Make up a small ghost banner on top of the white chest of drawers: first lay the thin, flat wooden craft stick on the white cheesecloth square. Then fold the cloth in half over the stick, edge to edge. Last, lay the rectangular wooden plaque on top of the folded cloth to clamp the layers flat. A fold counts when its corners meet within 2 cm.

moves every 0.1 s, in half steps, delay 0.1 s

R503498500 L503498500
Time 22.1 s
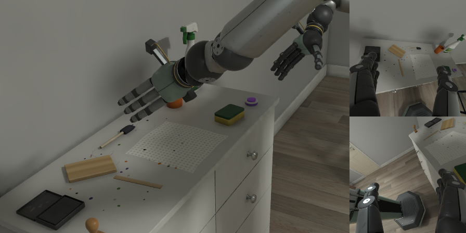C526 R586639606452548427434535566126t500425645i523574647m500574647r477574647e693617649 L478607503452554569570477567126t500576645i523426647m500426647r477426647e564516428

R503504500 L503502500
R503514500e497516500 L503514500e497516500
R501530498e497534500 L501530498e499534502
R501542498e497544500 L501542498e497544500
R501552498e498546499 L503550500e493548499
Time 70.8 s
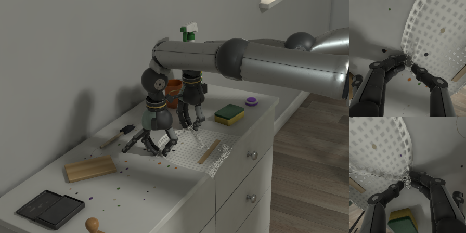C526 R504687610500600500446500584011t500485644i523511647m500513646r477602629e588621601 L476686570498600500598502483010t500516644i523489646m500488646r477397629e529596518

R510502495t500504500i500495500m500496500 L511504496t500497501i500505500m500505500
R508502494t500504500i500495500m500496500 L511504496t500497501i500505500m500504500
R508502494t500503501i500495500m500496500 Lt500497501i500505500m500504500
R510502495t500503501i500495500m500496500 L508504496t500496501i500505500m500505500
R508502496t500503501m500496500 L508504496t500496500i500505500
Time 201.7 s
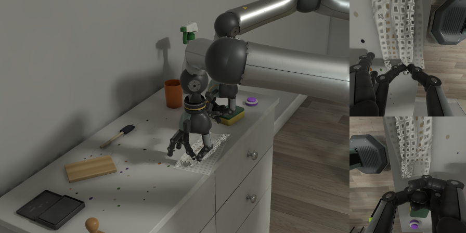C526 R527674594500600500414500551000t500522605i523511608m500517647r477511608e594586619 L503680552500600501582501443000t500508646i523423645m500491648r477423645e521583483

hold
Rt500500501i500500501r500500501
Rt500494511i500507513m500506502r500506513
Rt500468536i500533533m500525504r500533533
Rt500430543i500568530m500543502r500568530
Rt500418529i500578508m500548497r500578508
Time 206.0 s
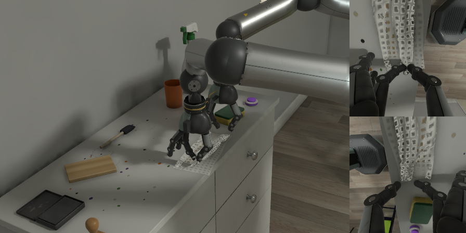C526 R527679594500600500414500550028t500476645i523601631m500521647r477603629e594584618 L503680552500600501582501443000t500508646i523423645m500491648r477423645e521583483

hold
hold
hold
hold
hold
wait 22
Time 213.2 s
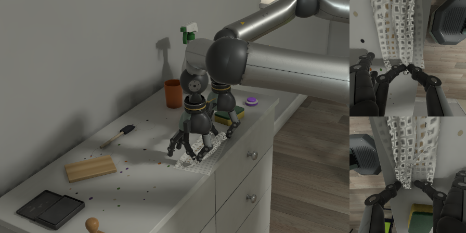C526 R525686595500600500414500551027t500476645i523601631m500521646r477603629e592589616 L503680552499600501582501443000t500508646i523423645m500491648r477423645e521583483

Rt500499501
Rt500499500
hold
R504504501
R504498501m500506502
hold
R503498500m500505501
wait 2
Rm500501500
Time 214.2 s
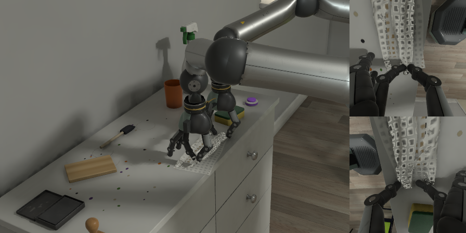C526 R525685595500600500414500550032t500476645i523601631m500525648r477603629e592588617 L503680552500600501582501443000t500508646i523423645m500491648r477423645e521583483

hold
Rm500499500
hold
Rm500498500
hold
Rm500498499
Rm500498499
hold
R504498501t500503500i500502498m500497500
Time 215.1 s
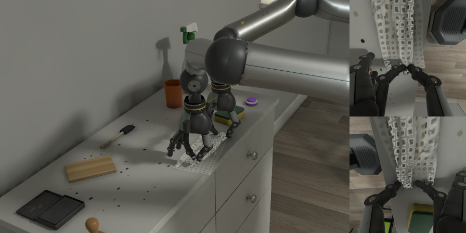C526 R525686595500600500414500550029t500476645i523601631m500522647r477603629e592588617 L503680552500600501582501443000t500508646i523423645m500491648r477423645e521583483

Rt500505500m500495500
R506498500t500505500
Rt500505500m500495500
R506498500t500505500m500495500
R507498498t500505500m500495500
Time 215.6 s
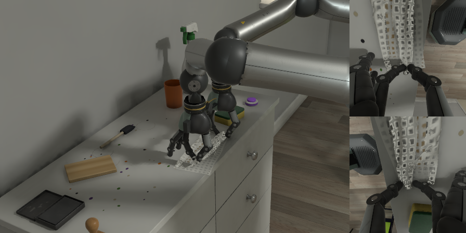C526 R526686595500600500414500550018t500481645i523600631m500517647r477603629e592588617 L503680552500600501582501443000t500508646i523423645m500491648r477423645e521583483

Rt500505500m500495500
R507498498t500505500m500495500
Rt500505500m500495500
R506500500t500505500m500495500
R506500500t500505500m500495500
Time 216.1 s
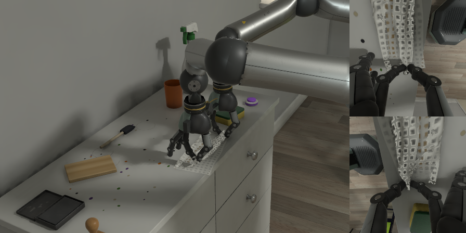C526 R526686594500600500414500550003t500488645i523600631m500509647r477603629e593588618 L503680552500600501582501443000t500508646i523423645m500491648r477423645e521583483

R507498498t500505500m500495500
Rt500505500m500494500
R506498500t500506499m500493499
R506500500t500503499m500495498
Rt500508497i500501499m500489495r500498502
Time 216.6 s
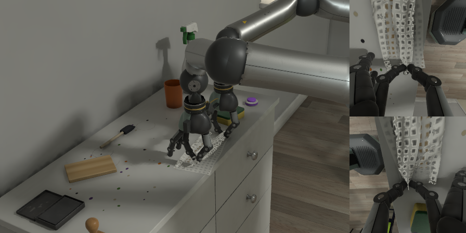C526 R527685594500600500414500551000t500491646i523600631m500507649r477603629e593588618 L503680552500600501582501443000t500508646i523423645m500491648r477423645e521583483

Rt500511495i500498502m500484493r500494505
Rt500511495i500494505m500484492r500494505
Ri500493506r500494505
Ri500493505r500494505
Ri500495504r500494505
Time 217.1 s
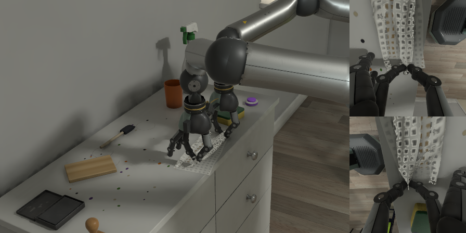C526 R527685594500600500414500551000t500491646i523594636m500507648r477597634e593588618 L503680552500600501582501443000t500508646i523423645m500491648r477423645e521583483

Ri500495503r500493505
Ri500495503
hold
Ri500496502r500497502
Ri500496502r500497502
Ri500496502
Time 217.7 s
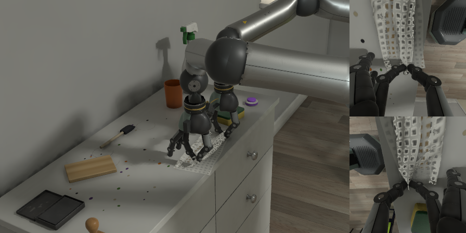C526 R527685594500600500414500550000t500491646i523585642m500507648r477588641e593588618 L503680552500600501582501443000t500508646i523423645m500491648r477423645e521583483

Ri500496502
Ri500496502
R503498500
R503494500i500497501
R503488500
R503484500i500498501
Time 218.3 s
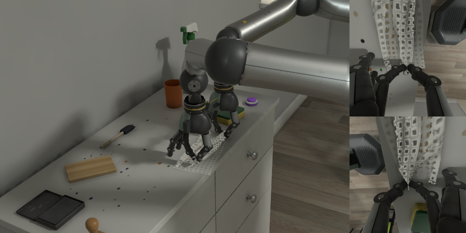C526 R527685594500600500414500550000t500491646i523578645m500507648r477586642e593588618 L503680552500600501582501443000t500508646i523423645m500491648r477423645e521583483

R504482498
R503482497
R501484498
R502488501e498492493
Re496494492
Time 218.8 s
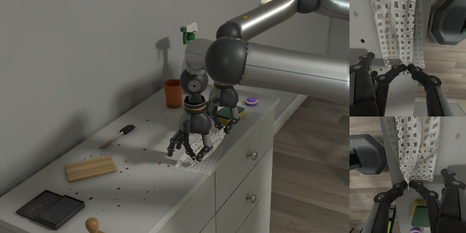C526 R527681593500600500414500550000t500491646i523578645m500507648r477586642e593585618 L503680552500600501582501443000t500508646i523423645m500491648r477423645e521583483

hold
hold
hold
hold
hold
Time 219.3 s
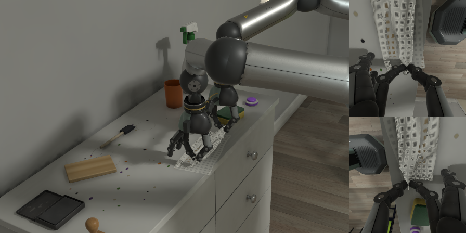C526 R527681593500600500414500550000t500491646i523578645m500507648r477586642e593585617 L503680552500600501582501443000t500508646i523423645m500491648r477423645e521583483

hold
hold
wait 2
R503498500
hold
hold
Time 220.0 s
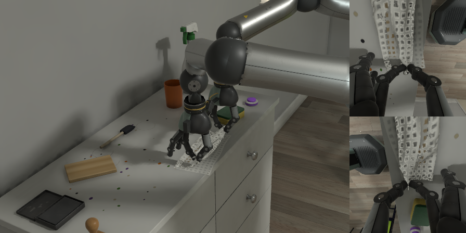C526 R527681593500600500414500550000t500491646i523578645m500507648r477586642e593585617 L503680552500600501582501443000t500508646i523423645m500491648r477423645e521583483

hold
hold
hold
hold
hold
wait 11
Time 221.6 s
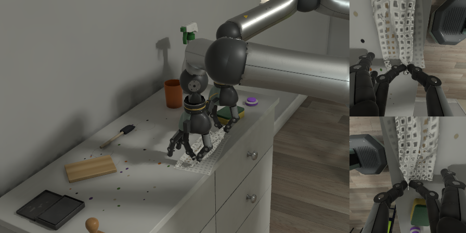C526 R527681593500600500414500550000t500491646i523578645m500507648r477586642e593585617 L503680552500600501582501443000t500508646i523423645m500491648r477423645e521583483

hold
hold
hold
hold
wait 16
R502492501502500501500 L502492501500500503500
